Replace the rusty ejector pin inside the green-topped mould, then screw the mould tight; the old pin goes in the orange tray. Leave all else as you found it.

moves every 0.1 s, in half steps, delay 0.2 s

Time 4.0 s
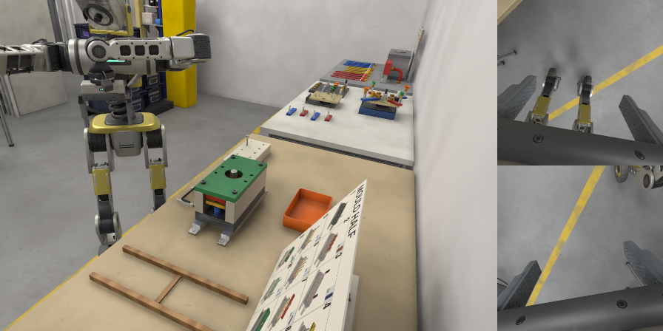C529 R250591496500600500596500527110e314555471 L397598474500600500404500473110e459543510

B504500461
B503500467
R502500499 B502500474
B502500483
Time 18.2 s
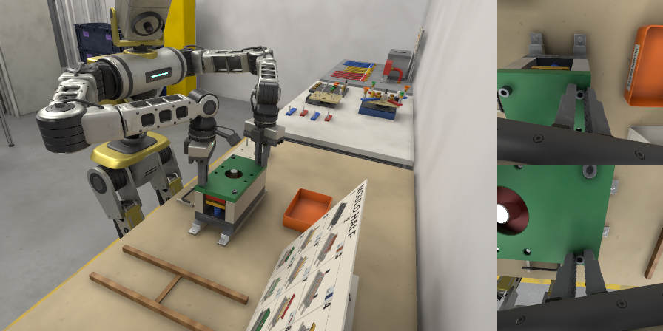C529 R475617430500600500500500400012e415565391 L515616460499600500587500451012e513554532

R501498502500378500500 L502500499500380500500
R501498502500378500500 L502500499500380500500
R501498502500380500500e503494501 L502500499500380500500
R501498502500380500500 L502500499500378500500
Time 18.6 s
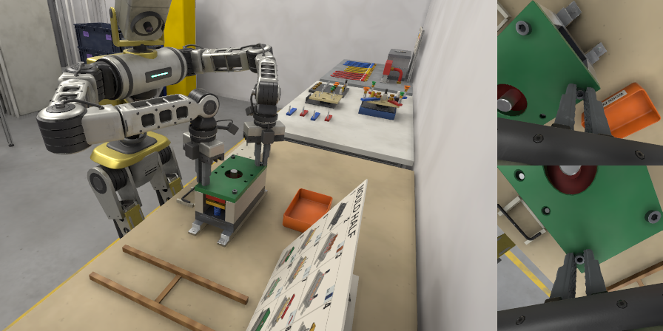C529 R475616430500600500578500438012e415566391 L515616460500600500593500537012e513551532

R501498502500378500500 L502500499500378500500e494482494
R499498503500378500500 L502500499502380499500
R499498503500380500500 L502500499502380499500
R499498503501380502500 L502500499500378500500
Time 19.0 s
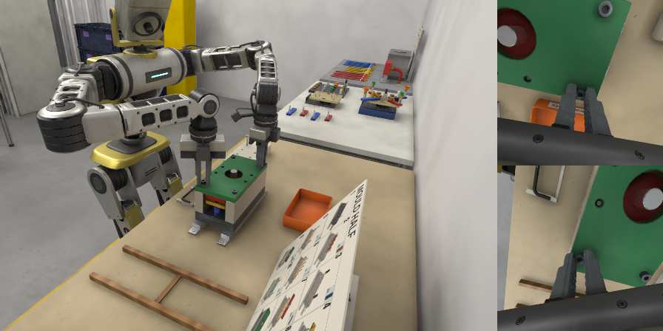C529 R476616430500600500597500523012e415565391 L515616460500600500529500596012e512549532

R499498503501378502500 L502500499499378498500
R499498503501378502500 L502500499499380498500
R498498501500378500500e500492500 L502500499500380500500
R498498501500388500515 L502500499500388500514
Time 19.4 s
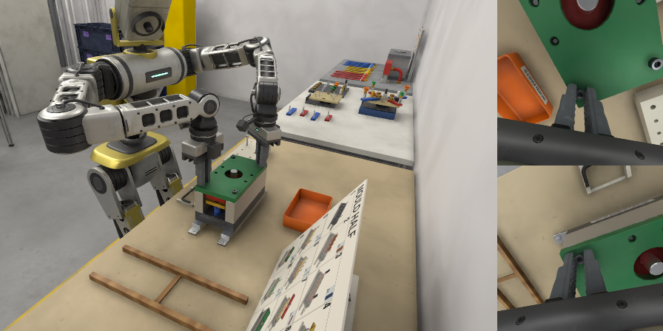C529 R476616430500600500543500590012e415566391 L515616460500600500443500582012e511546531

R498498501500430500508 L502500499500428500508
R498500501501474502500
R500502500 L500500500500496500500
R500500500500508500500 L499500503500508500500
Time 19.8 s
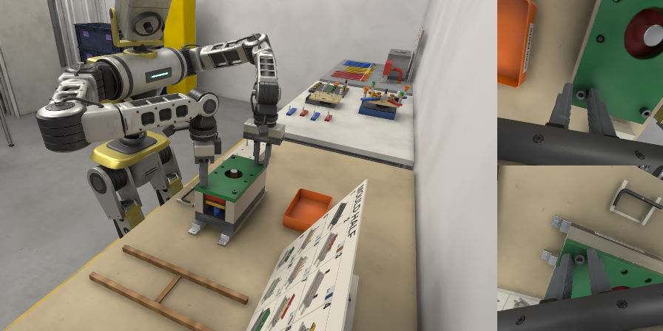C529 R475616430500600500480500598020e415565391 L515616460500600500405500531020e509543530

R500500500500550500500 L499500503500550500500
R500500500500594500500 L500500500500596500500
R500500500500616500500 L501500497500616500500
R500500500500620500500 L500500500500620500500e504512500
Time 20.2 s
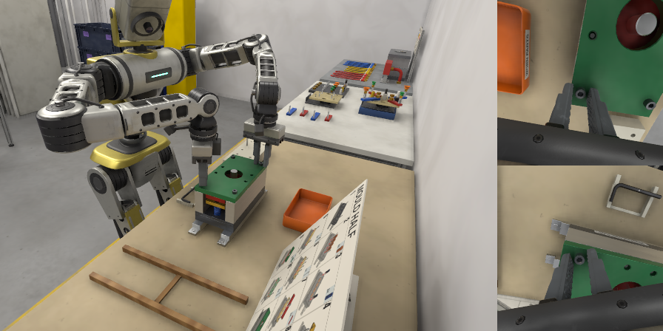C529 R475616430500600500504500600020e415565391 L515616460500600500415500553020e510544530

R500500500500622500500 L500500500499622498500
R500500500500622500500 L500500500499622498500
R500500500500620500500e500496500 L500500500500620500500
R500500500500620500500 L500500500500620500500
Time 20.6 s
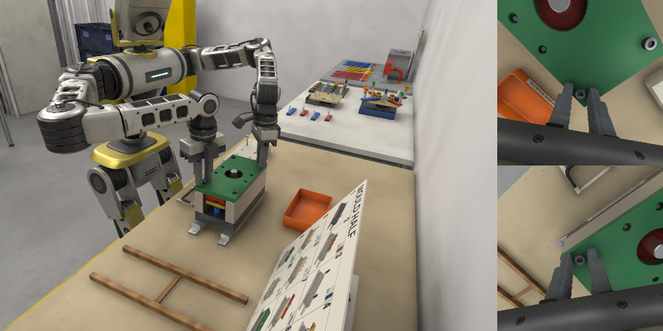C529 R475616430500600500580500560020e415566391 L515616460500600500489500599020e511547531

R500500500500622500500 L500500500500620500500
R500502500500622500500 L500502500500620500500
R500500500500620500500e499494498 L500500500500620500500
R500500500500620500500 L500500500500622500500
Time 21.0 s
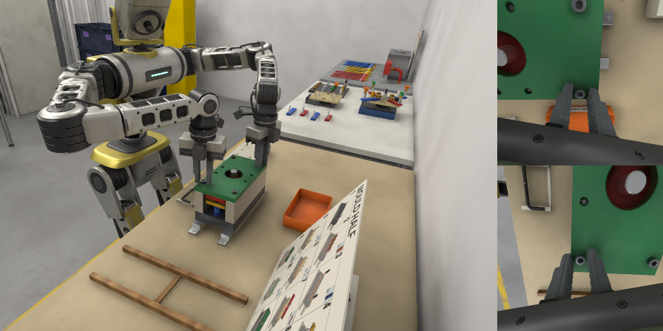C529 R475616430500600500597500474020e415565391 L515616460500600500570500571020e512550532

R500498500500620500500 L500500500500622500500e501506502
R500500500500622500500 L500498500500620500500
R500502500500622500500 L500500500500620500500
R500500500500620500500 L500502500500620500500
